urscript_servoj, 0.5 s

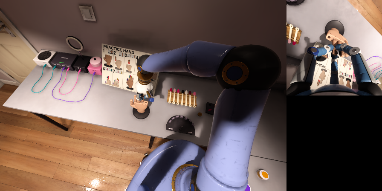R joints -26 35 41 105 -26 49 -36, 301 387 205, -3 4 -100, -42 91 5, 8, tips 0 -10 146, 10 6 146, -12 7 146. Torso joints 597. Base. Head 33 59. Camera -3 188 825, 43 28 -86, 54 -84 0
servoj([-0.4487, 0.6089, 0.7072, 1.8395, -0.4574, 0.8472, -0.6363])
rq_move(241)
set_thumb([0.000, -0.010, 0.146])
set_index([0.010, 0.006, 0.146])
set_middle([-0.012, 0.007, 0.146])
set_torso([0.597])
set_base([0.000, 0.000, 0.0000])
set_head([0.5764, 1.0317])

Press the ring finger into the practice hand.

servoj([-0.4529, 0.6132, 0.7030, 1.8438, -0.4620, 0.8392, -0.6311])
rq_move(255)
set_thumb([-0.002, 0.003, 0.138])
set_index([-0.010, -0.001, 0.134])
set_middle([0.012, -0.006, 0.129])
set_base([0.000, 0.000, -0.0003])
